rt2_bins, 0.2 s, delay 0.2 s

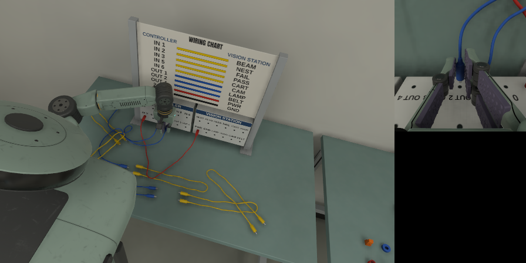R 714 -93 73, 18 0 -98, 0 100 0, 12. Base. Camera -104 -335 1041, 66 8 -75, 25 -96 12

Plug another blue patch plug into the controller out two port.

0 131 128 128 128 128 128 254 128 128 128
